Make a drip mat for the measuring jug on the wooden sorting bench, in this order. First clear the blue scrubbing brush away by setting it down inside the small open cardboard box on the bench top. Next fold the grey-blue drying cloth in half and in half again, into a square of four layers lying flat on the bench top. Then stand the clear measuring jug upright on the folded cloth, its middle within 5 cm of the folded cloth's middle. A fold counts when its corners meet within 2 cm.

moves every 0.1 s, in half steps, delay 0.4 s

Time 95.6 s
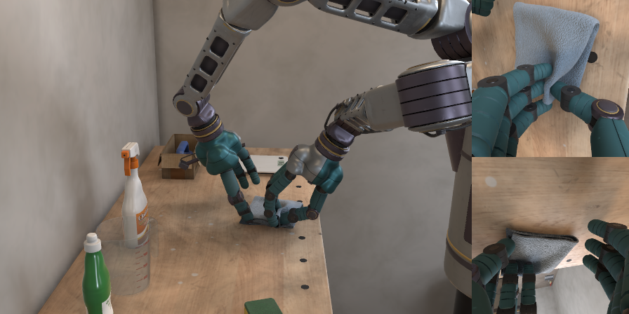C520 R507663624539589522495478597130t500419732i537578735m500577735r463577734e530505549 L532666602452586519585551487005t500515730i537491733m500481736r463491733e587554481

L510488498498500494500t500508500i500493500m500493499r500493500
L512488498500500494500t500502500i500498500m500498500r500498500
L514488498500500494500t500506500i500493500m500493501r500493500
L514490498500500494500t500502500i500497500m500498501r500497500
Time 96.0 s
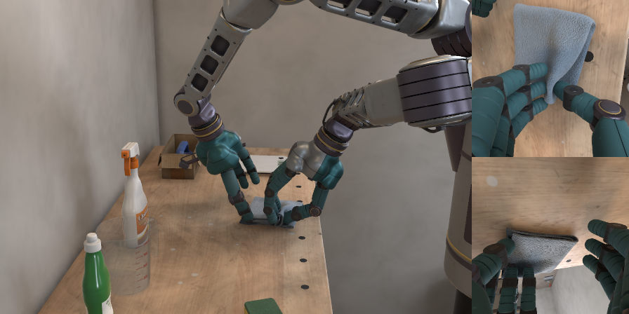C520 R507663624539589522495478597130t500419732i537578735m500577735r463577734e530505549 L534664601456588520587547486013t500522732i537481734m500480735r463481735e586552480

Rt500500501 L514490500498500494500t500507500i500492500m500493500r500492500
L514490498498500494500t500502500i500498500m500498500r500498500
L516490498500502494500t500507500i500493500m500493500r500493500
L516488498500502494500t500506500i500495500m500494500r500495500
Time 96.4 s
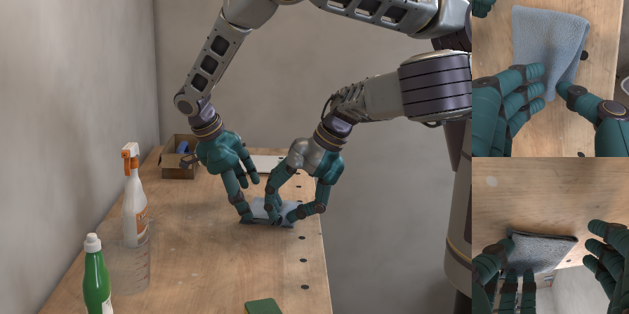C520 R507663624539589522495478597130t500419731i537578735m500577735r463577734e530505549 L536663601460589519589543486024t500527732i537476734m500475734r463476735e586550480

L522484498t500505500i500495500
L530478498e502500494
L540474497e502496492
L544470501
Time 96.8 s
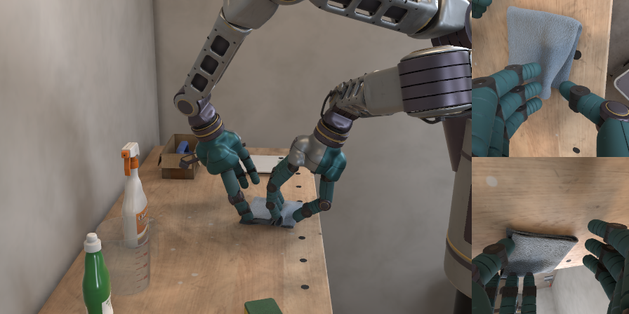C520 R507663624539589522495478597130t500419732i537578735m500577735r463577734e530505549 L539662601464591519591539485034t500533732i537470734m500470735r463470735e586548479

L546466505
L548462511
L548458513
Rt500501500 L546460515
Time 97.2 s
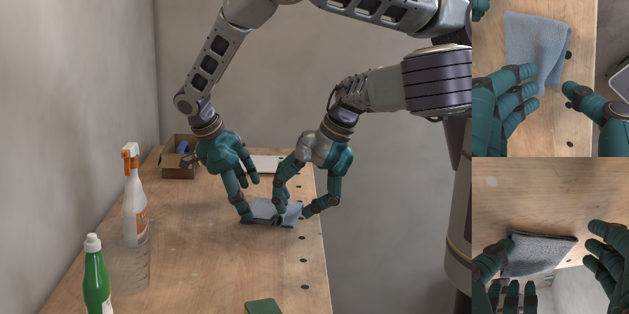C520 R507663624539589522495478597130t500419732i537578735m500577735r463577734e530505549 L545657600464591519591539485042t500536732i537466734m500466734r463467735e587546477

L536468511
L526478510e496494510
L512488504e498502506
Le500504502
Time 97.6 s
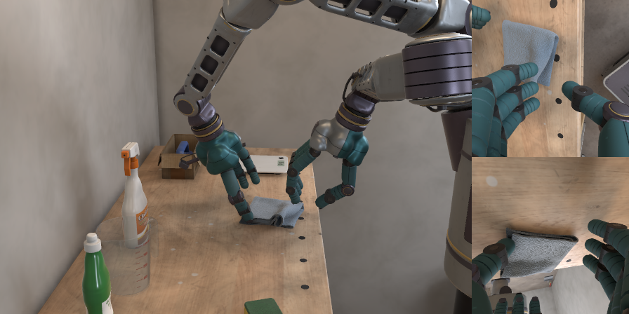C520 R507663624539589522495478597130t500419732i537578735m500577735r463577734e530505549 L555649602464591519591539485042t500536732i537466734m500466734r463467735e586541479

L502496500
hold
hold
hold
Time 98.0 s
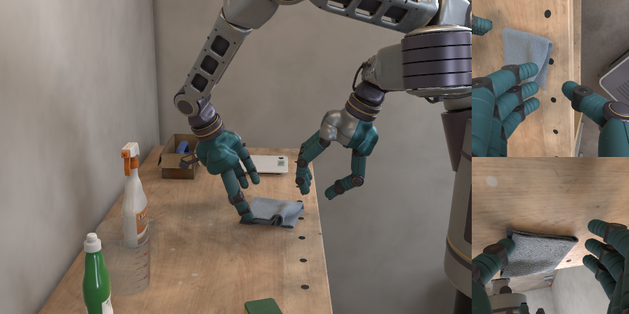C520 R507663624539589522495478597130t500420732i537578735m500577735r463577734e530505549 L559646604464592519591538485042t500536732i537466734m500466734r463467735e586540480

L494500498498502500500
L480504496496504500500
L460512493494508500500
L444516491492510502500e498504506
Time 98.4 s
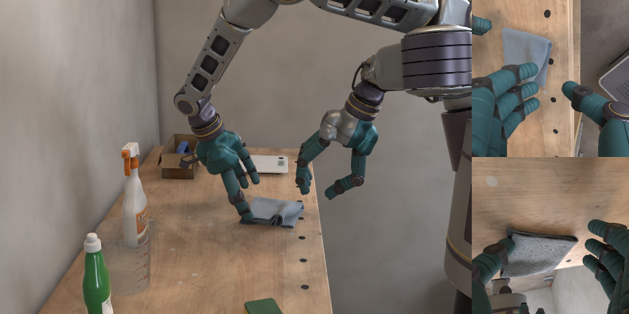C520 R507663624539589522495478597130t500420732i537578735m500577735r463577734e530505549 L559646604465592519591538485042t500536732i537466734m500466734r463467735e586540480

L432520489490514504500e496508510
L430522487490514504500
L440526489492512504500
L456530493494508502500
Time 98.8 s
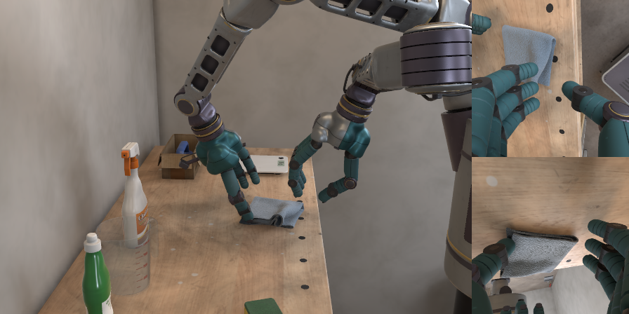C520 R507663624539590522495478597130t500420732i537578735m500577735r463577734e530505549 L551649603466592516590537478042t500536732i537466734m500466734r463467735e586539482

L474532496
L484534498500502504500
Rt500500499 L494530500
L498522500
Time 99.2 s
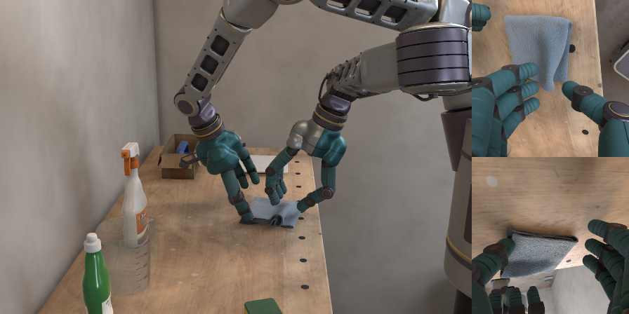C520 R507663624539590522495478597130t500420732i537578735m500577735r463577734e530505549 L538655600467593513588536468042t500536732i537466734m500466734r463466735e585540485

Le500516502
L502502500
hold
Rt500500501 Lt500498500i500503500m500502500r500503500
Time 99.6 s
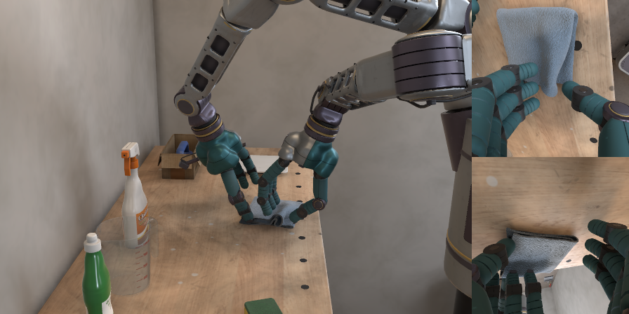C520 R507663624539590522495478597130t500420731i537578735m500577735r463577734e530505549 L535662600466593513587537467042t500536732i537466734m500466734r463466735e585544486

Li500501500m500501500r500501500
Lt500494498i500503499m500502499r500503499
Lt500499500i500501500m500500501r500501500
Lt500497499i500502500m500502500r500502500
Lt500500501m500501501
L504498500i500499500m500501500r500501500
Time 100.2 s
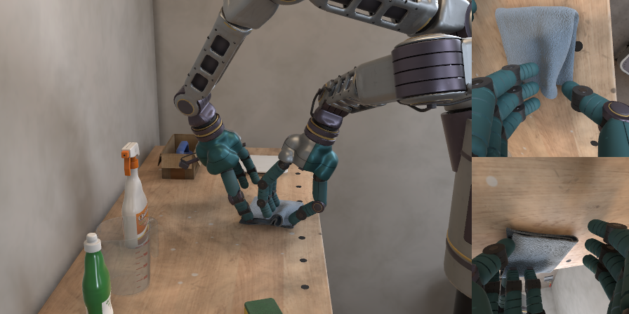C520 R507663624539589522495478597130t500420732i537578735m500577735r463577734e530505549 L534663600465593513587537467037t500533731i537469734m500468734r463469734e585545486

Lt500496499i500502499m500502499r500502499
Lt500499500i500502500m500503500r500502500
Lt500498500i500501500m500502500r500501500
Lt500495499i500502500m500503500r500502500
Lt500500501i500501500m500501500r500501500
Lt500499500m500502500
Lt500500501m500502500r500501501
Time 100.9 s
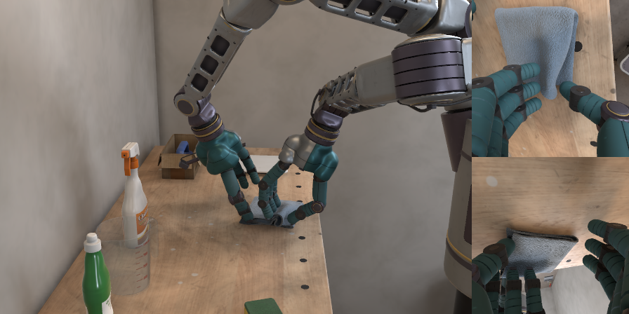C520 R507663624539589522495478597130t500420732i537578735m500577735r463577734e530505549 L535663600465593513587537467032t500531731i537471734m500470735r463471734e585545486

L502498500t500499500m500501500r500500501
Lt500495498i500502499m500502499r500502499
Lt500499500i500503501m500502500r500502500
Lt500497499i500501500r500503499
Lt500495498i500501499m500503499r500504499
Lt500501501i500500501m500499500r500500501
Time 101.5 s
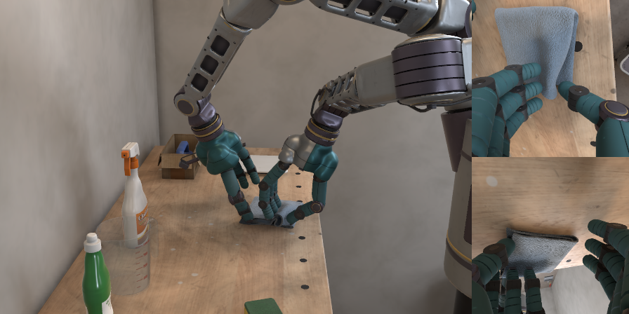C520 R507663624539589522495478597130t500420732i537578735m500577735r463577734e530505549 L534663600465593513587537467026t500527731i537472734m500473734r463473734e585545486

Lt500499500i500502500m500501500r500501500
Lt500497500i500503500m500502500r500502500
Lt500492497i500506498m500505499r500505498
L504498500m500505499
Lt500500502i500503501m500503501r500503501
Rt500499499
L502498498t500505503i500497501m500498501r500497501
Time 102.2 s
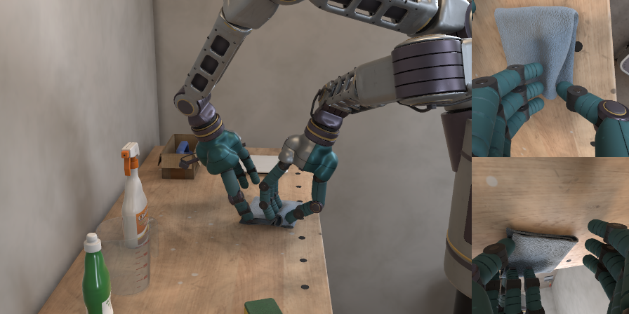C520 R507663624539589522495478597130t500420732i537578735m500577735r463577734e530505549 L534663600465593513587537467018t500523730i537476734m500477734r463477734e585545486

Lt500497499i500502499m500502499r500502499
Lt500491497i500504498m500505498r500504498
Lt500489496i500506498m500506498r500506498
Rt500500501 Lt500492497i500504499m500505499
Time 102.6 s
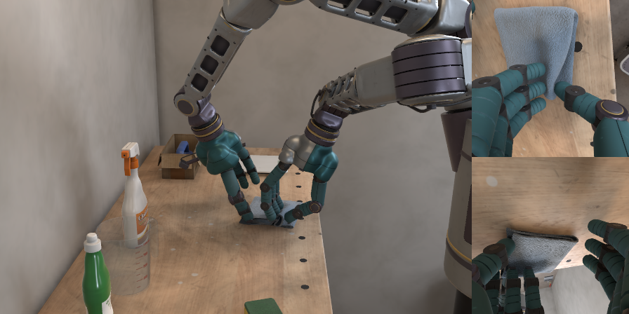C520 R507663624539589522495478597130t500419731i537578735m500577735r463577734e530505549 L535664600465593513587537467015t500523732i537479734m500479735r463479735e585545486

Rt500501501 L504498500i500503500
Lm500505499r500502500
hold
L502496500i500501500
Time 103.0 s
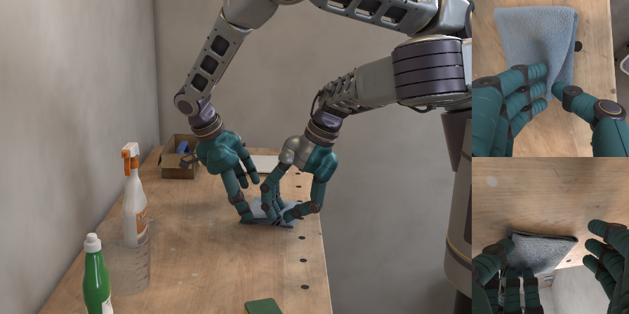C520 R507663624539589522495478597131t500419731i537578735m500577735r463577734e530505549 L534664600465593513587537467006t500515729i537483733m500481734r463484733e585545486

L500492502t500497500i500501500m500505498r500501500
L500486504
L498478508i500501500
L494474512t500497499i500502500m500506498r500501500
L492472514
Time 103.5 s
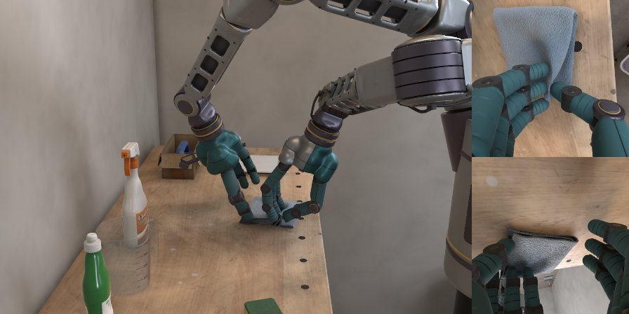C520 R507663624539589522495478597130t500420732i537578735m500577735r463577734e530505549 L534664600465593513587537467004t500514728i537485733m500482734r463485733e585545486

L490472514t500497499r500501500e498500512
L492478514m500507498r500501500e498502512
L494484512
L498490508r500501500
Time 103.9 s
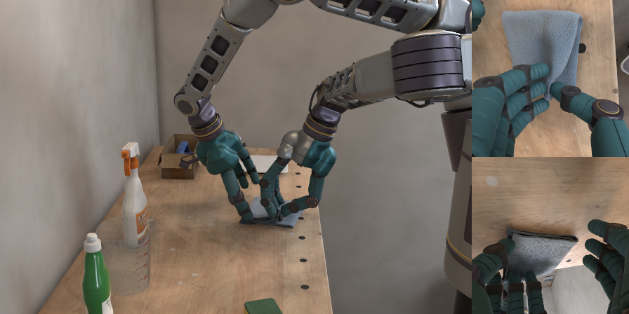C520 R507663624539589522495478597130t500420732i537578735m500577735r463577734e530505549 L533659603465593513587537467003t500513729i537486733m500481734r463486732e584543488

L498488506
L504492502t500499500m500505498r500499500
L506496500t500505502i500496501m500501499r500495501
L508496498t500509503i500493502m500498500r500493502
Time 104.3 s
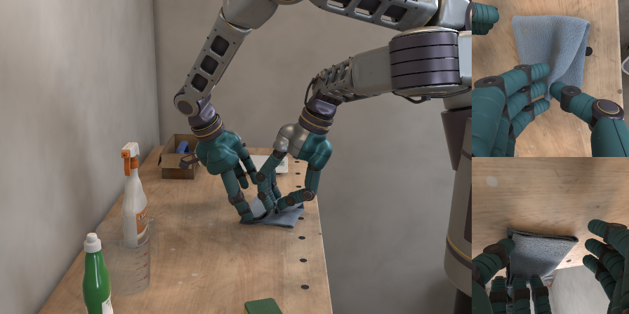C520 R507663624539589522495478597130t500420732i537578735m500577735r463577734e530505549 L531656605466593513587537467003t500513729i537487733m500482735r463487732e584542490

L510496498t500509503r500494502
L512494500t500512502i500493501m500495500r500493501
L512494500t500505501i500497500m500498500r500497501
L514492500t500507500i500494500m500494500r500493500
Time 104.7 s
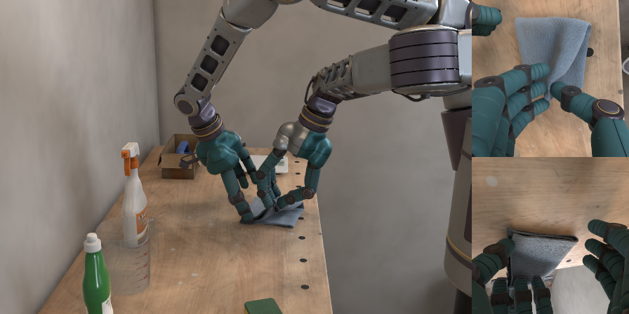C520 R507663624539589522495478597130t500420732i537578735m500577735r463577734e530505549 L531656605465593513587537467007t500517730i537484734m500481734r463484733e584541490

Rt500499500 L516492498t500502500i500497500m500498500r500497500
L522486498t500507500i500493500m500493500r500493500
L530482500t500508500i500492500m500492500r500492500
L544472501m500492500
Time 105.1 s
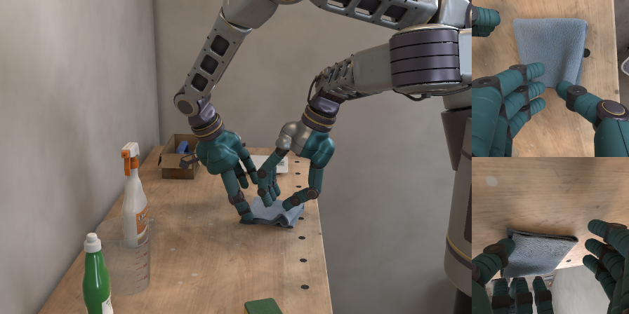C520 R507663624539589522495478597130t500420732i537578735m500577735r463577734e530505549 L533655605465593513587537467020t500526732i537478734m500478735r463478735e584541490

L556466501e502486496
L566460501i500498500e500484496
L570460499e500482502
Re494510498 L562456503e500474504
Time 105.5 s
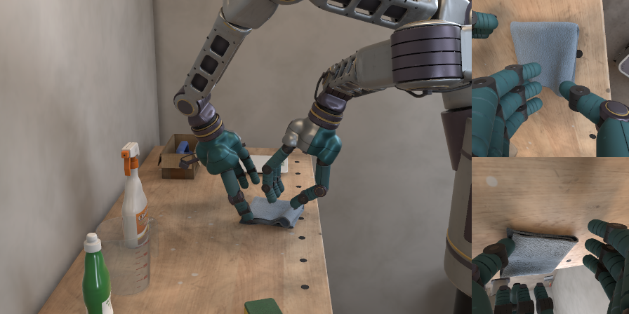C520 R507663624539589522495478597130t500419732i537578735m500577735r463577734e530505549 L539652605465593514587538467036t500533732i537469735m500469735r463469735e584538488

L558472501e500488508
Rt500501500 L542482499e500496508
L524480500
L514492500
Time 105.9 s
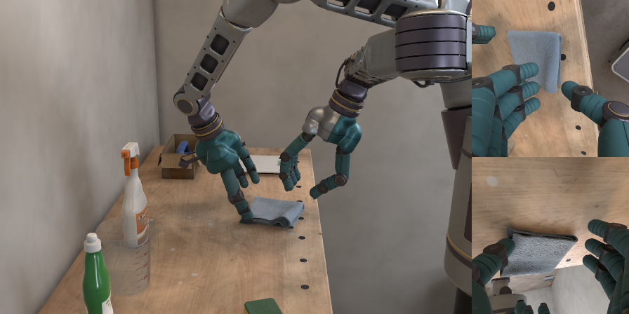C520 R507662624539589522495478597130t500419732i537578735m500577735r463577734e530505549 L552643605464592514586539467040t500535732i537467735m500467735r463468735e585533486

hold
hold
hold
R504486500 L504494490500498498500
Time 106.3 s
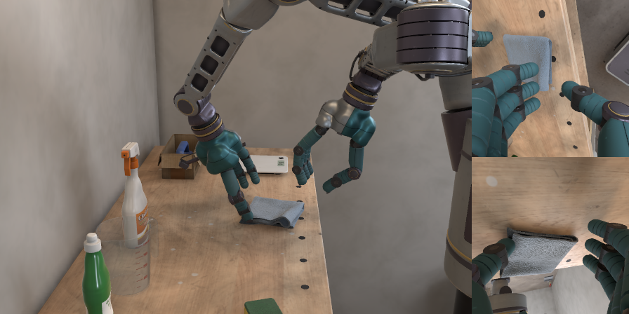C520 R507663624539589522495478597130t500420732i537578735m500577735r463577734e530505548 L558641605465593514587538467040t500535732i537467735m500467735r463468735e585532487

R504476500 L506492476
R504466498 L505490454502494496500
R504458498t500497500i500503500m500503500r500503500 L505488434502492494500
R500440498t500492500i500508500m500508500r500508500 L503484414502490494500e523496420
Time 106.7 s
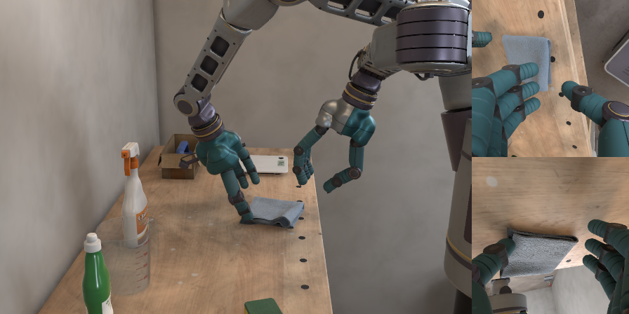C520 R507662624539589522495478597130t500420732i537578735m500577735r463577734e530505548 L558641605466593513587537467040t500535732i537467735m500467735r463468735e585531486

R500428494i500507500 L504482398500488492500e529498410
R492428470496496500500 L506482388500486490500
R481436444492492502500 L504480386500484488500
R471450420490488504500 L504482384500484488500e548488405
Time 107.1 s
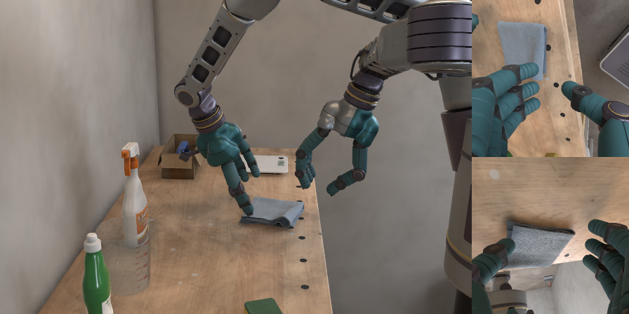C520 R507654624538590522495478597134t500418732i537580735m500580735r463580735e533498547 L559639592468594513590535472040t500535732i537467735m500467735r463468735e588530473

R464462407490484504500 L504482384500484490500e553490409
R464468399490482504500 L506482384498484490500e555486415
R462468399488484506500 L502480384498484490500e557480423
R464470403488484506500 L504482384498484488500e561484425
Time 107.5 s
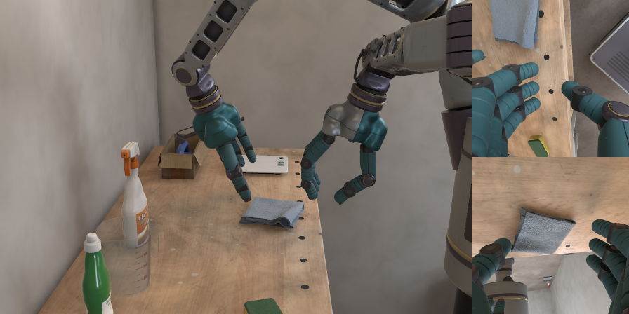C520 R503641614535592520491483598145t500412732i537585735m500585735r463585734e539486545 L560635568473596511594529483040t500535732i537467735m500467735r463468735e598527452

R464470403488484506500 L504480384498484488500e563486429
R464470399488484506500 L504480384496484488500e563486433
R462468401488484508500 L504482384496484490500e565486437
R460470403488484508500 L504482384496484490500e565486443
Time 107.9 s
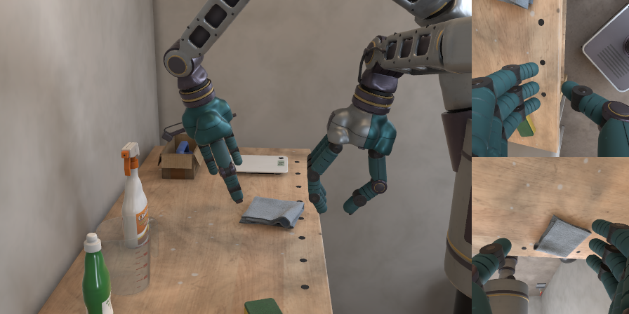C520 R495635593528594517479489597145t500412732i537585735m500585735r463585734e546479539 L561632544478597509597522493040t500535732i537467735m500467735r463468735e612524432

R458472405488484510500 L504480384496484490500e565482449
R452474407488482510500 L504480384496484490500e565482453
R447478411488482510500 L504482384496484490500e563486457
R437482415488482510500 L504482382496484490500e559484465
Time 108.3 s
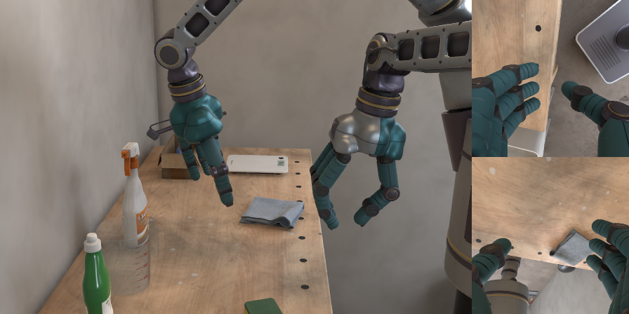C520 R486629571522597513467494594145t500412732i537585735m500585735r463585734e552475535 L562629520484598507599516504040t500535732i537467735m500467735r463468735e627521418

R431488419488482510500 L504482384496484490500e557482469
R423492427488482510500 L504482384496484492500e554488473
R419498433490484512500 L504480384494484492500e548488477
R413502441490484512500 L504482388494484492500e540488483
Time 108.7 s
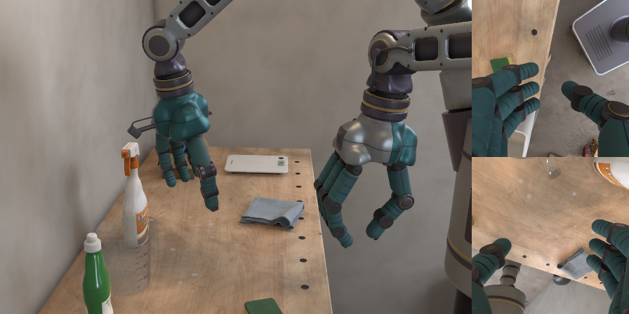C520 R474625552514599509455498589145t500412732i537585735m500585735r463585734e553474532 L563625495490599505598509515040t500535732i537467735m500467735r463468735e642518408

R411506449490484512500 L504482392494486492500e534488487
R417506461490486512500 L504484406496488492500e526490492
R431506469492488512500 L503486424496490494500e518494494
R454504479494492510500 L503490448496492496500
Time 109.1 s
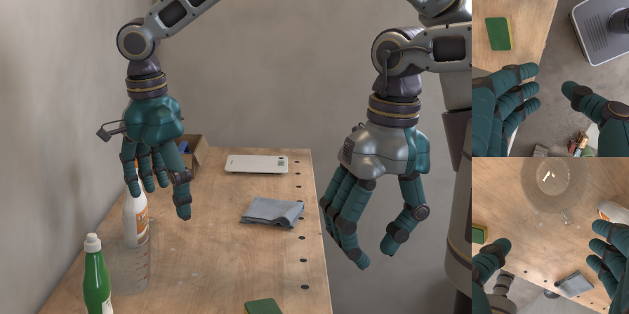C520 R457625537508600505444500583145t500412732i537585735m500585735r463585734e548483532 L563622471496600503596504526040t500535732i537467735m500467735r463468735e654515402

R472500488 L503492468496494498500
R490500496496500506500 L504494486
L504496496
hold
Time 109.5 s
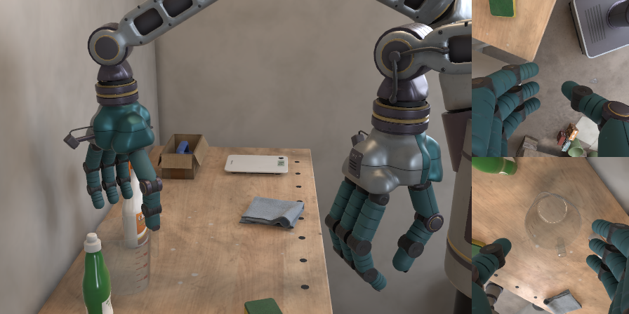C520 R441627529503600502436500577145t500412732i537585735m500585735r463585734e541492533 L564620454500600502594499533040t500535732i537467735m500467735r463468735e660513400

hold
hold
hold
hold
